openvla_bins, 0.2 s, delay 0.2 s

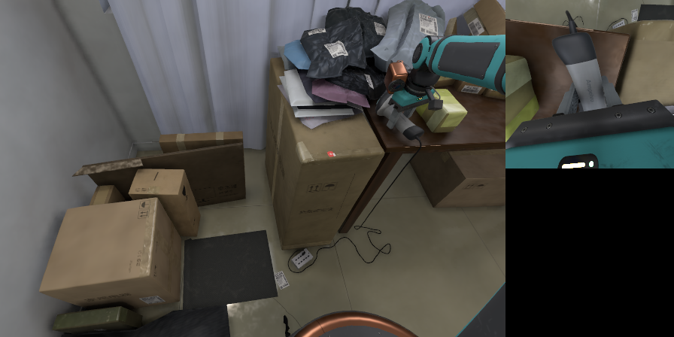R 464 -149 816, 1 61 79, -92 31 -22, 40. Camera 1335, -1 -61 -79

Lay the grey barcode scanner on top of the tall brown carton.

127 125 122 128 128 128 1
